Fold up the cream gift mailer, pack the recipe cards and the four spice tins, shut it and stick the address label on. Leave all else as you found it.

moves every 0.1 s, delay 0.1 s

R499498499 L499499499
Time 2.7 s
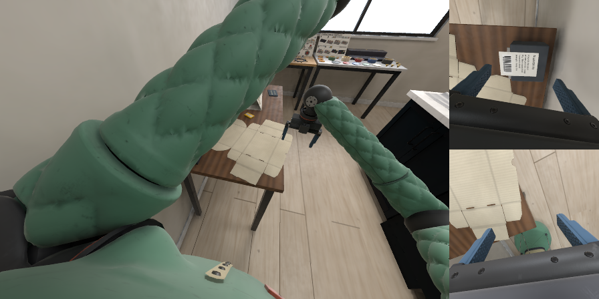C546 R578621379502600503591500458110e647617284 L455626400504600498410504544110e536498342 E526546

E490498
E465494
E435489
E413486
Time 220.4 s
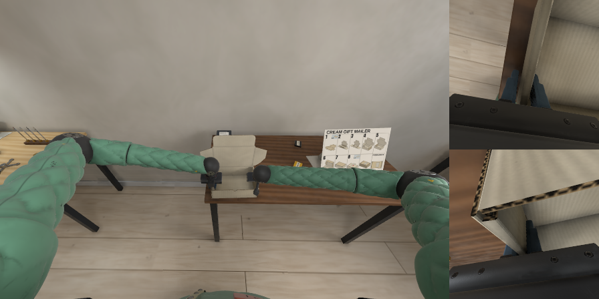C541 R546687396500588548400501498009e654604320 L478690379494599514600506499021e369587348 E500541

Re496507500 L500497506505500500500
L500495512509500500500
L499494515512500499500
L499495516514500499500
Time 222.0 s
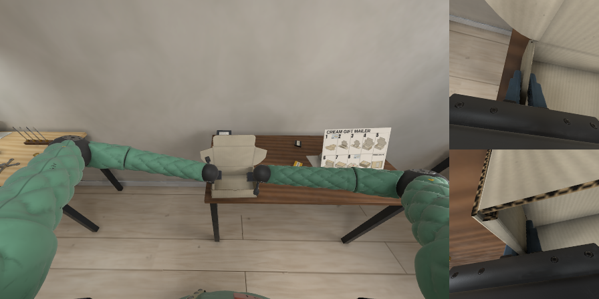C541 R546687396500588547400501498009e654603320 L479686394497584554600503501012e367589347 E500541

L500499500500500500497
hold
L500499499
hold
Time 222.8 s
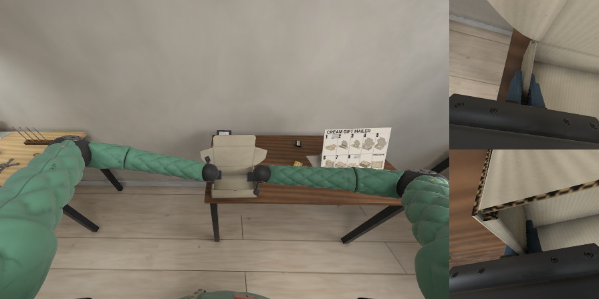C541 R546687396500588547400501498009e654603320 L479686394496584554600503502010e368589346 E500541

hold
hold
L500504499
L501509499
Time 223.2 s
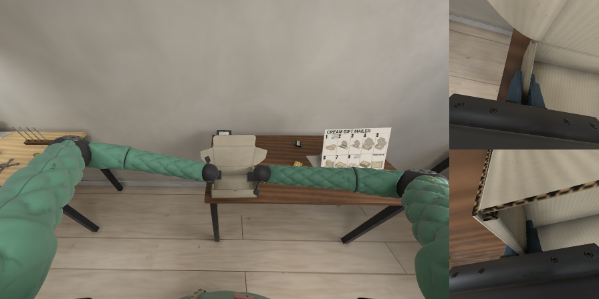C541 R546687396500588547400501498009e654603320 L479687394496584555600503502009e368590346 E500541

L500513498
R500511501 L500514498
L500515498e506506501
L501516499
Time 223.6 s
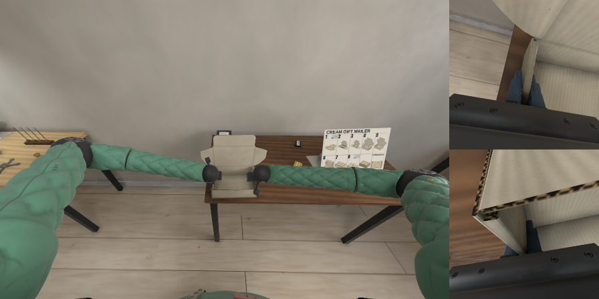C541 R546687397500588547400501498009e653603321 L478689395495584554600504503010e369591347 E500541

L501515499
L501515499
hold
hold
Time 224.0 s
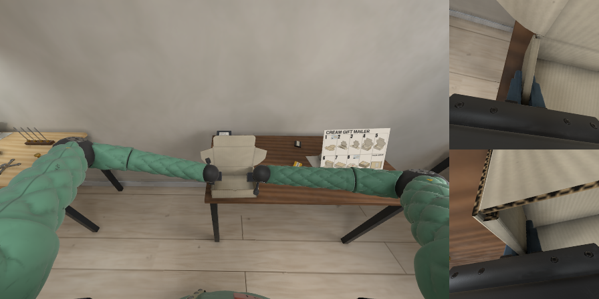C541 R546688397500588547400501498009e653604321 L479690395495586551600504503010e369591348 E500541

hold
L501513500505502500496
hold
hold
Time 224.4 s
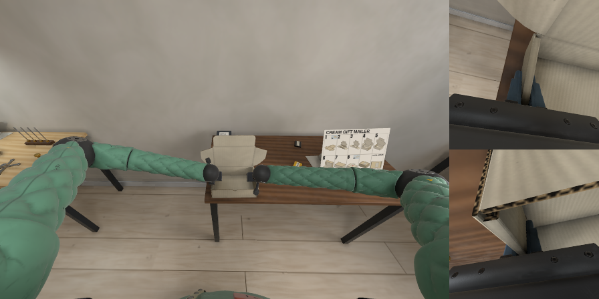C541 R546688397500588547400501498009e653604321 L479691394495586550600504503010e369591348 E500541

L501512500505502499500
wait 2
R500508500506501500525 L501508501505502499525
R500506499 L501504501
R501503499 L501501501
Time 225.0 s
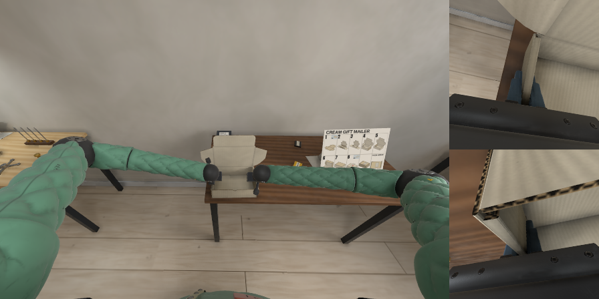C541 R546688397500588547400501498020e654604321 L479690394495586550600504502020e369591347 E500541

R501500499 L500498501
R501497499 L499495500
R500494498 L499492500
R499491498 L499489499
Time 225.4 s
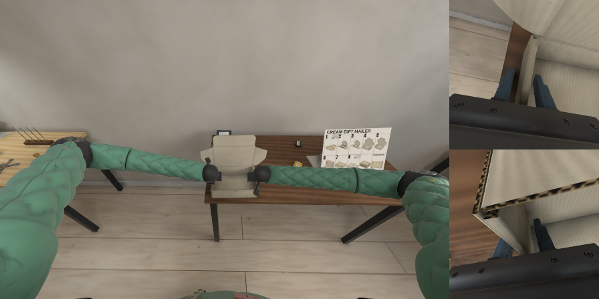C542 R547686395500587549400501499034e654603318 L479689393497585552600503501034e367590345 E500541

R498491498 L500489499e502495503
R499494499e498498504 L500493499
L499497499501500500500
hold
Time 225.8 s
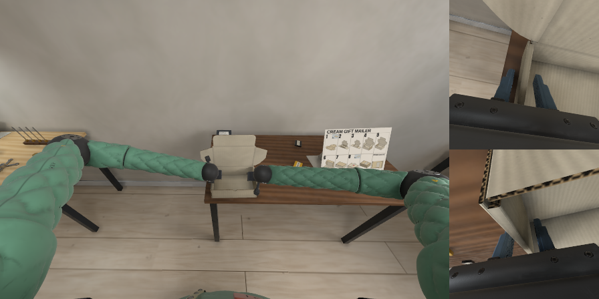C542 R546683395500586551400501499034e655602318 L479685393497584554600503501034e367588346 E500541

hold
hold
R499499499
R498499499 L499500499
L498501499
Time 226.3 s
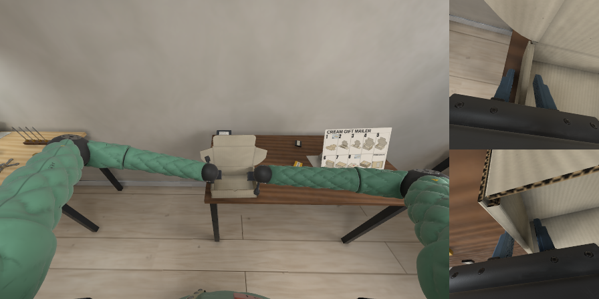C542 R546684395500586551400501499034e655602318 L479685393497584554600503501034e367588345 E500541

R498499499
hold
hold
hold
R499497499e497499503 L499497499e503499501
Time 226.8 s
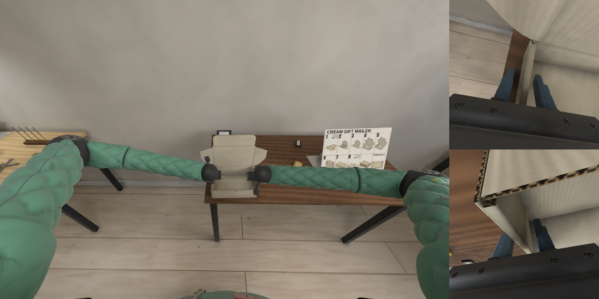C542 R546683395500586551400501499034e655602318 L478686393497584554600503501034e367588345 E500541

R499491499e497493503 L499491499e503493501
R499484499e497486503 L499484499e503486501
R499478499e497481502 L499478498e503482501
R499472499e498478502 L499473498e502478501
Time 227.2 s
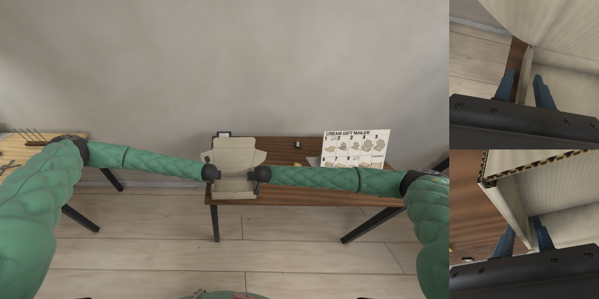C542 R546683395500586551400501499034e654602318 L478685393496584554600503501034e366588345 E500541

R500472499e498477503 L500473499e502478502
R500476499e498480503 L500476499e503480502
R499481499e497483503 L499480499e503483502
R499482499e496483503 L499482500e503484501
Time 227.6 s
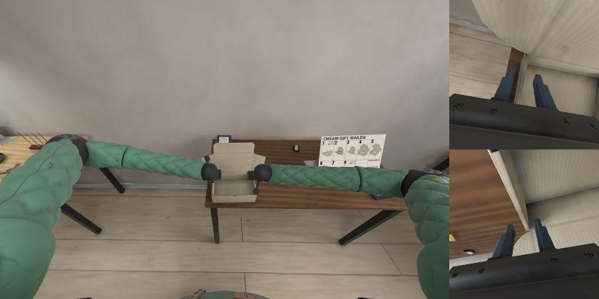C542 R546682395500586551400501499034e655602318 L478684393496584554600503501034e366587345 E500541

R499480499e497482503 L499480499e503483501
R499480499e497482502 L500480498e503482502
R499478498e497482503 L499479498e503482502
R499479498e497482503 L499480499e503483501
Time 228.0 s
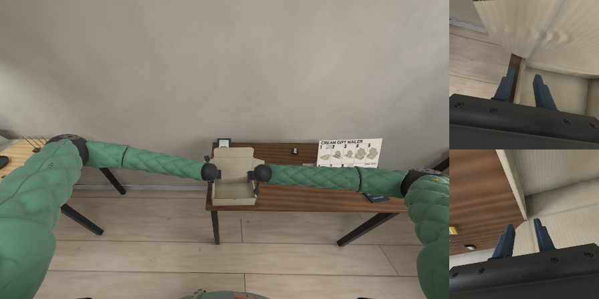C542 R546682395500586551400501499034e655602318 L478684392497584554600503501034e366588345 E500541

R499480499e496483503 L499481499e503483501
R499481499e496482503 L499481499e504482502
R499486499e495484503 L499486499e505485502
R499493499e496491503 L499492499
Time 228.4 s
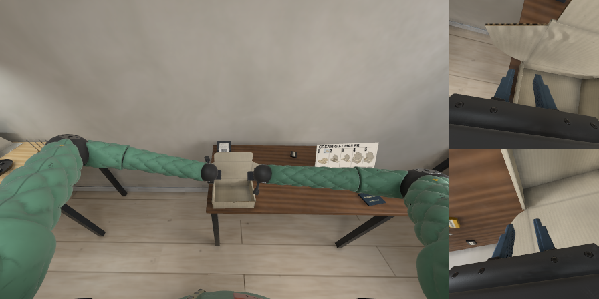C542 R546683395500586551400501499034e655602318 L478686393496584554600504501034e366588345 E500541

hold
hold
hold
hold
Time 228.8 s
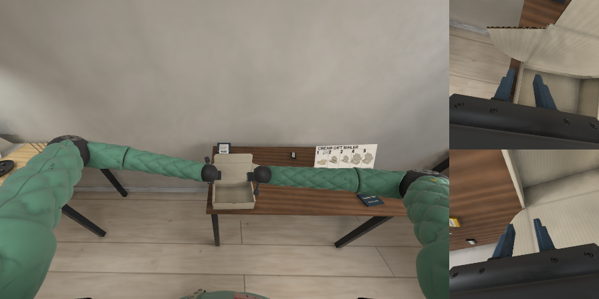C542 R546684395500586551400501499034e654603318 L478686393496584554600503501034e367589345 E500541

R501497492499499500504 L498497491500504501504
R503497485498497499503 L495496482499509503500
R504496478498495498500 L493496474498513504500
R505496474497494498500 L492496470498516505500e489486496
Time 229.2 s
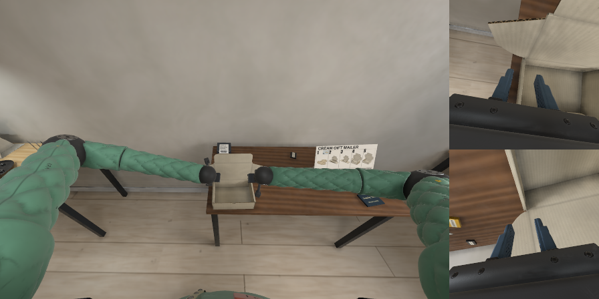C542 R547684389499587549400502494037e657601315 L476685386500585553599507489038e363586343 E500541

R506495473496493498500 L490495472498517505500e489483497
R508495474496493498504 L490494477497517505500e489481497
R509496475496493498500 L489496482497517505500e490482497
R510495476496492498507 L488496486497517505504e491480497
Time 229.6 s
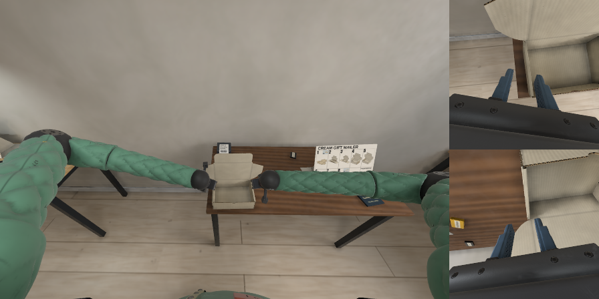C542 R551682379497590544401504484041e663597311 L472683378506587550592514464038e357578341 E500541

R510497478496492498500 L488497488497517505500e493481498
R510496480496492497500 L488495490498517505500e493479498
R511496480495492497500 L487496490498517505500
R512494481495492498505 L486495491497517505500e491485494
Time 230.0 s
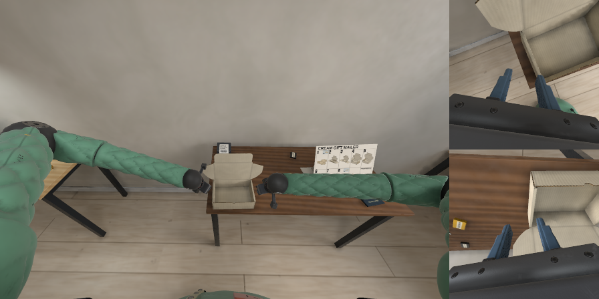C542 R555681371495592538404506472044e668593305 L466682374512589545579519442042e353570339 E500541

R512496480496492498500 L486496492497517505500e489494491
R511497481496491497500 L486496493497517505500e487498489
R511497481496491497500 L486497493497517505500e488500489
R511496483496492498505 L486496494498517505503e488497490
